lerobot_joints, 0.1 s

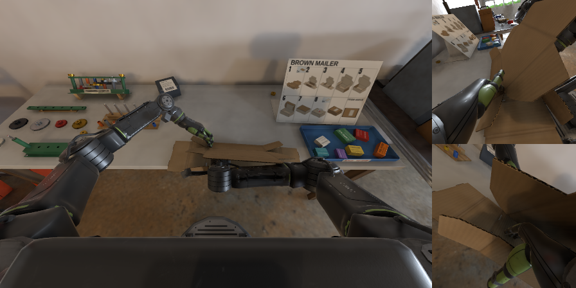R joints 47 19 -89 117 7 -100 93, 365 2 719, 5 0 -100, 100 -5 5, 96, tips 15 -12 123, 21 105 124, 4 106 125, -13 107 122, -28 103 103. L joints 58 27 -64 65 106 -80 -45, 459 83 756, -45 -8 -89, -15 99 -1, 0, tips 56 -104 74, 22 -105 125, 6 -108 124, -13 -107 122, -29 -104 102. Torso joints 340. Base. Head 0 55. Camera 92 1 1298, 57 0 -82, 0 -100 0
{"right_j1.pos": 47.2, "right_j2.pos": 18.7, "right_j3.pos": -89.4, "right_j4.pos": 117.2, "right_j5.pos": 7.4, "right_j6.pos": -100.2, "right_j7.pos": 92.7, "right_grip.pos": 100, "right_thumb_x.pos": 15.3, "right_thumb_y.pos": -12.1, "right_thumb_z.pos": 123.0, "right_index_x.pos": 21.3, "right_index_y.pos": 105.4, "right_index_z.pos": 124.3, "right_middle_x.pos": 4.0, "right_middle_y.pos": 106.0, "right_middle_z.pos": 125.3, "right_ring_x.pos": -12.6, "right_ring_y.pos": 107.0, "right_ring_z.pos": 121.6, "right_little_x.pos": -28.0, "right_little_y.pos": 103.4, "right_little_z.pos": 102.8, "left_j1.pos": 57.9, "left_j2.pos": 26.9, "left_j3.pos": -64.5, "left_j4.pos": 65.4, "left_j5.pos": 105.6, "left_j6.pos": -80.1, "left_j7.pos": -45.0, "left_grip.pos": 0, "left_thumb_x.pos": 55.9, "left_thumb_y.pos": -103.8, "left_thumb_z.pos": 74.2, "left_index_x.pos": 22.4, "left_index_y.pos": -104.6, "left_index_z.pos": 124.6, "left_middle_x.pos": 6.2, "left_middle_y.pos": -107.8, "left_middle_z.pos": 123.6, "left_ring_x.pos": -12.6, "left_ring_y.pos": -106.8, "left_ring_z.pos": 122.1, "left_little_x.pos": -28.8, "left_little_y.pos": -104.0, "left_little_z.pos": 102.4, "t1.pos": 340.0, "forward.pos": 0.0, "left.pos": 0.0, "turn_left.pos": 0.0, "pan.pos": 0.1, "tilt.pos": 55.0}

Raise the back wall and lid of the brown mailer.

{"right_j1.pos": 46.9, "right_j2.pos": 19.1, "right_j3.pos": -88.7, "right_j4.pos": 116.1, "right_j5.pos": 9.5, "right_j6.pos": -98.5, "right_j7.pos": 92.1, "right_grip.pos": 100, "right_thumb_x.pos": 15.0, "right_thumb_y.pos": -11.7, "right_thumb_z.pos": 123.6, "right_index_x.pos": 21.4, "right_index_y.pos": 105.4, "right_index_z.pos": 124.6, "right_middle_x.pos": 4.6, "right_middle_y.pos": 111.0, "right_middle_z.pos": 125.3, "right_ring_x.pos": -12.6, "right_ring_y.pos": 107.1, "right_ring_z.pos": 121.5, "right_little_x.pos": -28.3, "right_little_y.pos": 104.6, "right_little_z.pos": 101.8, "left_j1.pos": 57.8, "left_j2.pos": 26.0, "left_j3.pos": -65.8, "left_j4.pos": 65.0, "left_j5.pos": 104.8, "left_j6.pos": -81.2, "left_j7.pos": -45.1, "left_grip.pos": 1, "left_thumb_x.pos": 56.0, "left_thumb_y.pos": -103.9, "left_thumb_z.pos": 74.2, "left_index_x.pos": 24.9, "left_index_y.pos": -113.4, "left_index_z.pos": 121.3, "left_middle_x.pos": 2.5, "left_middle_y.pos": -101.7, "left_middle_z.pos": 127.0, "left_ring_x.pos": -13.2, "left_ring_y.pos": -106.3, "left_ring_z.pos": 122.1, "left_little_x.pos": -28.8, "left_little_y.pos": -104.3, "left_little_z.pos": 102.8, "t1.pos": 339.5, "forward.pos": 0.0, "left.pos": 0.0, "turn_left.pos": 0.0, "pan.pos": 0.0, "tilt.pos": 55.0}
